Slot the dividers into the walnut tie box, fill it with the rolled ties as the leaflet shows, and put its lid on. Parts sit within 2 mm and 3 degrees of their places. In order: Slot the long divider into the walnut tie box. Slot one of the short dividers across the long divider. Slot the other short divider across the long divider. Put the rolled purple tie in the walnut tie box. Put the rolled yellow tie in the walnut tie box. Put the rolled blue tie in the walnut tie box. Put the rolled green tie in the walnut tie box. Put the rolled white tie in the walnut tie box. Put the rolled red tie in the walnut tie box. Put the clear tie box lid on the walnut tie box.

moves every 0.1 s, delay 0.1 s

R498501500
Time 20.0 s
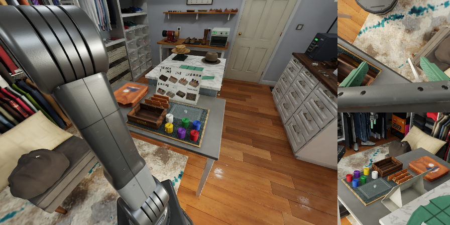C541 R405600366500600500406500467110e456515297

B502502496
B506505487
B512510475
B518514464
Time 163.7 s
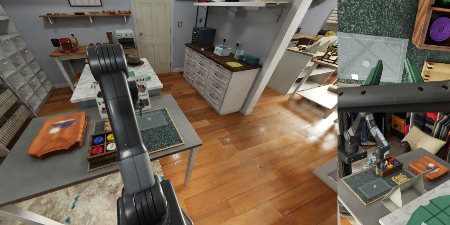C541 R447654415499600500413500450047e458537345

R521501523500508500500
R519502521500508500500
R516505519501506500500
R514510516501504500500
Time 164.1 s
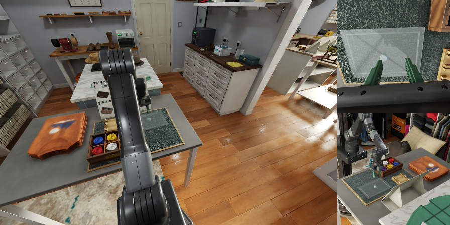C541 R456654426500600500407500463047e462541352

R509513512
R506515508
R504515504
R503515501
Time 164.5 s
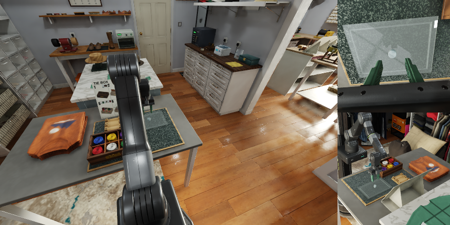C541 R462659433500600500405500468047e463547358

R502512500
R501509500
R500506499
R500504499
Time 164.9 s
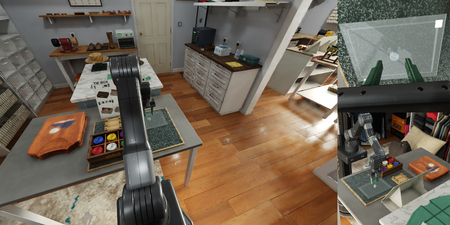C541 R463665434500600500405500467047e463549361

hold
hold
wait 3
R499499499
R499497499
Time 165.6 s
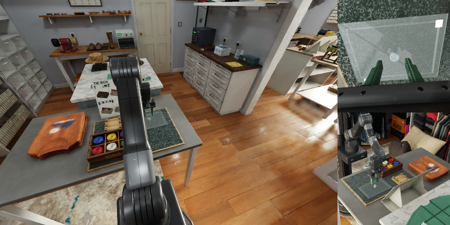C541 R463665434500600501405500467047e463550361

R499497499
hold
hold
R500503499
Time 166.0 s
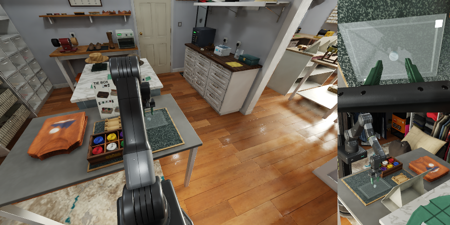C541 R462664434500600501405500467047e463549361

R500506499
R500510499
R500513499
R500516499499500500500
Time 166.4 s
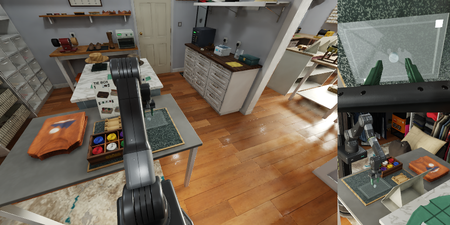C541 R462668434500600501405500467047e463550362

R500517499
R500516499
R500515499
R500512499
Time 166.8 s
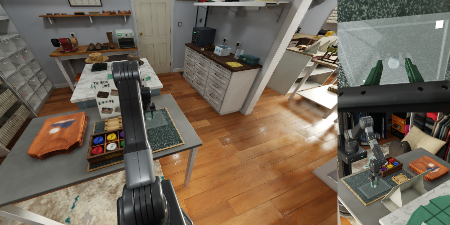C541 R462674434500600500405500467047e462554365

R499508499
hold
hold
hold
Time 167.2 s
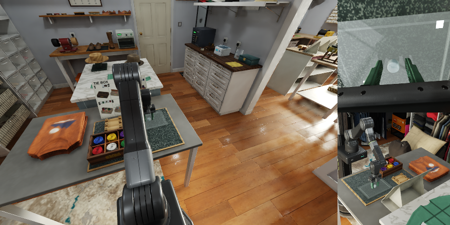C541 R462677434500600500405500467047e462556366

R500500499500500500460
R500501499500500500460
R500501499500500500460
hold
R500500499500500500461
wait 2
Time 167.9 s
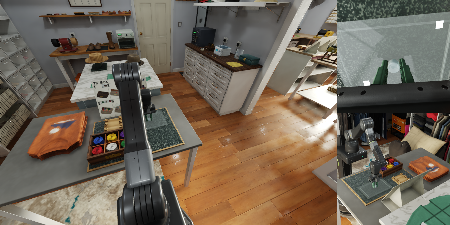C541 R462678434500600500405500467023e462556366

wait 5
R500499499
R501498499
R501495499
R500493499
R499491499
R499488499
